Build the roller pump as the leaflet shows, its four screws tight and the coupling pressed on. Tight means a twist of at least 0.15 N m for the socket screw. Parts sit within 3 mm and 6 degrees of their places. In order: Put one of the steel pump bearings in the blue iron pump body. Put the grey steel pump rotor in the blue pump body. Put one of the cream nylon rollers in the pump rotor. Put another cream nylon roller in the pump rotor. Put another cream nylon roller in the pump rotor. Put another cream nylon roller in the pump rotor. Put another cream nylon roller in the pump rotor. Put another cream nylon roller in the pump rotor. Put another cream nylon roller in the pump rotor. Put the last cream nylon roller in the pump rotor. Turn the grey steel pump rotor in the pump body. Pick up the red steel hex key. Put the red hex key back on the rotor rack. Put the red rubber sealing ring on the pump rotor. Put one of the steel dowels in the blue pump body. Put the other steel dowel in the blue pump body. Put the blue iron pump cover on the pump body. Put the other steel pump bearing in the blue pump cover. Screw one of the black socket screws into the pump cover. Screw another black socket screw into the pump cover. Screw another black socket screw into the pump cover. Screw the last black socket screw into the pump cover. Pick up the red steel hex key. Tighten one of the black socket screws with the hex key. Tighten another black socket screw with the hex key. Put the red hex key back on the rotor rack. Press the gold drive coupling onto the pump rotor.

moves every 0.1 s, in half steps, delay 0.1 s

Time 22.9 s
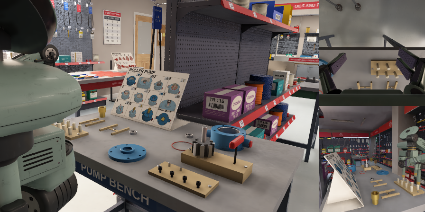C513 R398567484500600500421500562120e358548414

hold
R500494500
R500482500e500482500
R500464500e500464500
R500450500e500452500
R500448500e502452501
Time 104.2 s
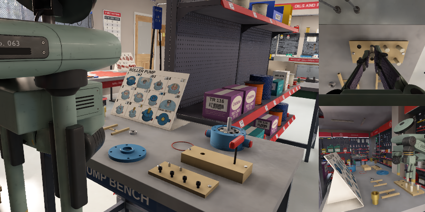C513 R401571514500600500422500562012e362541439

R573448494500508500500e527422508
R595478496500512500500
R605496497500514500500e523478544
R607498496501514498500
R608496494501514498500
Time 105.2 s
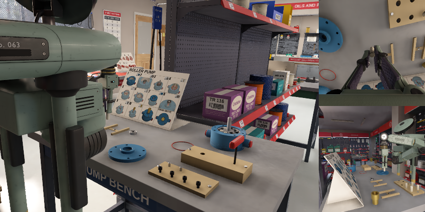C513 R454562511500600500439500579012e380525465

R606494495501514498500e563506579
R609492496501514498500
R610492494501514498500
R609492490501514498500
R609496490501516498500e584478547
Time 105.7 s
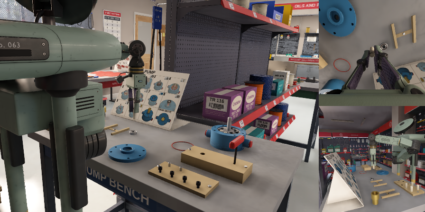C513 R483560510500600500450500587012e399523484

R610498493500516500500
R606498493500514500500
R609498492501514498500e596502542
R606496493502514499500
R607496496502514499500
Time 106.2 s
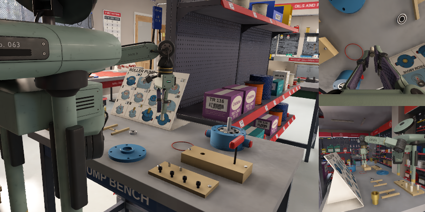C513 R512560508499600500462500593012e425520495

R609496496501514498500
R607496496501514498500e601498511
R604498495502514499500
R604498495502516499500
R607498496501516498500e604504495
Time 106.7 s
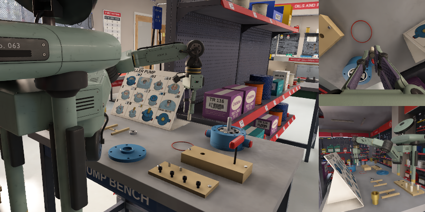C513 R541559506499600500475500597012e454521498

R606498495501514498500
R606494495502514499500
R599500497502514499500
R573516500501510498500e569512478
R545532503
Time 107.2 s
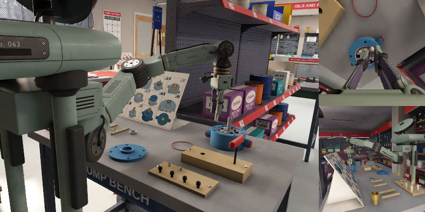C513 R566559504499600499487501599012e481523492

R521532506503502497500
R505526504
R499516502
R499508502
R499506502
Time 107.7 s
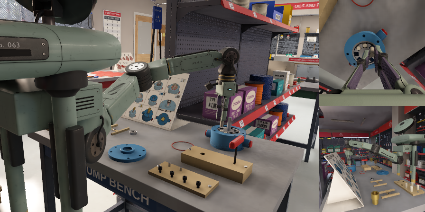C513 R569565505501600501488499599012e482526493

hold
hold
R500502500
hold
hold
hold
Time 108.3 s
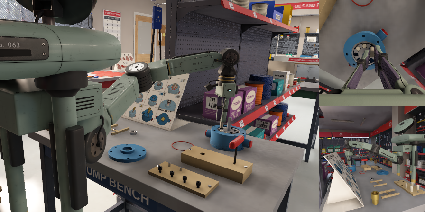C513 R569566505501600501488499599012e482526493

R500502500
R501504498
R501504498
R500504500
R500506500
R502506501
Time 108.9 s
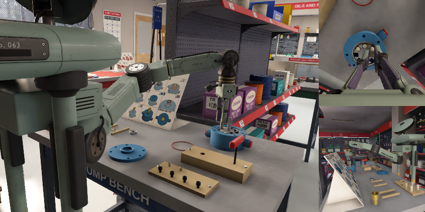C513 R569567505501600501488499599012e481527494

hold
R500500500
hold
R500500500
hold
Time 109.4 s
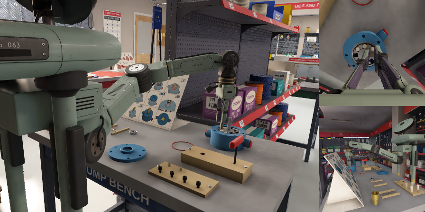C513 R569567505501600501488499599012e481527494

R500504500
R500510500
R499514502
R498516501
R500518500
R501518498
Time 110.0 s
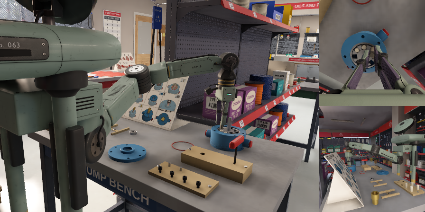C513 R569570505501600501488499599012e481529495

R501516498
R500512500
hold
hold
hold
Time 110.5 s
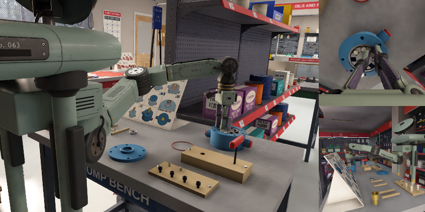C513 R569574505501600501488499599012e481530495

hold
R500500500500500500515
R500500500500500500508
hold
hold
hold
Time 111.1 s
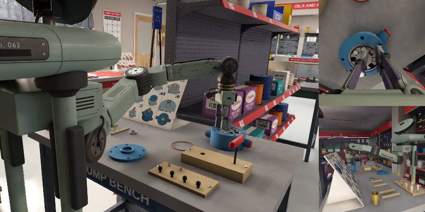C513 R569574505501600501488499599020e481530495

hold
R500490500
R500478500500500500504e505484491
R501458498
R500440500
R492422500500498500500
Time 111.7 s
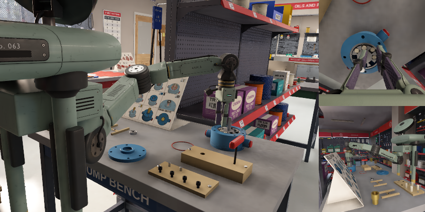C513 R569567505501600501488499599024e482526493

R475418501499496502500e492460485
R442442506500492500500
R411474514500488500500
R394500519498486499503e393490525
R393508519498486501503
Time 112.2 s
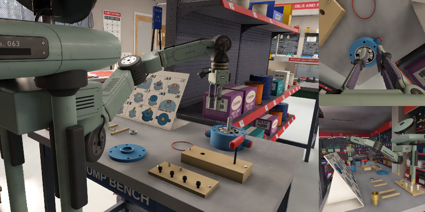C513 R555553507501600501481499598024e466519495

R393510517499486502497
R391510516499486502500e391496508
R389512518498486501500
R393512517498486501500e397504497
R393516519498486501500
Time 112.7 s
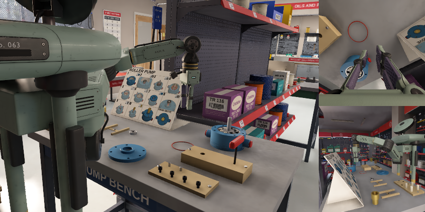C513 R527555511501600501469499595023e437519497

R393514519499486502500e401510484
R391514518499486502500
R393510517498486501500e408510473
R391510516498486501500
R391510516500486500504
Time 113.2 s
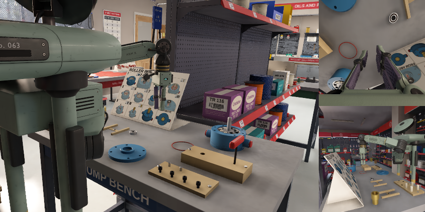C513 R498558516501600500457500590023e412522491

R389510518500484500500e414518458
R388510520499484502500
R391510518499486502497e428518454
R393512517499486502500
R395510517499486502500e439520453
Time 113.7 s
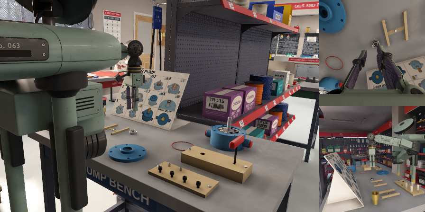C513 R469561521501600501445500583024e390528479

R393510517499486502500
R395508517499486502500e447518451
R393508517500486500500e453498440
R396508514500486500500e461484434
R395510511499486502500
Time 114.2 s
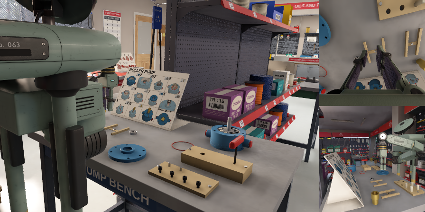C513 R440564525501600501434500576024e376530464

R394510513499486502500e468510453
R394512515500486500500
R394510515500486500500e476514462
R396514515499486502500e483496460
R404530516499488502500e486490461
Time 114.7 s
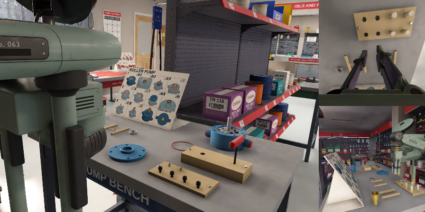C513 R412567529501600500425501566024e369533452

R423548513501490502500
R456562508e486524483
R484564504
R502544501
R502526501500500500500
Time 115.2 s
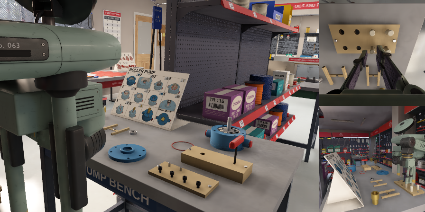C513 R398580531500600500421500562024e366538448

R500512500
R500504500
hold
hold
R500500500500500500503
hold
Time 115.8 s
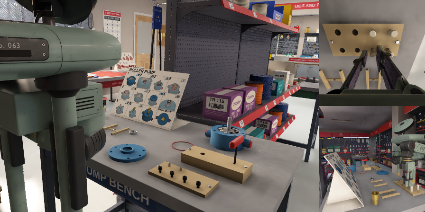C513 R398583531500600500421500562024e365539448

R500500500500500500495
R498500499
hold
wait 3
R499500502500500500481
hold
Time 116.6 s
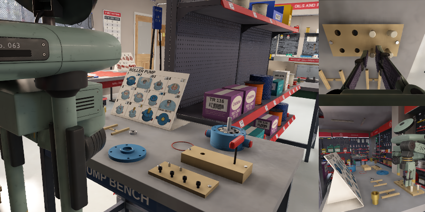C513 R398583531500600500421500562019e365539448

R500500500
hold
hold
hold
hold
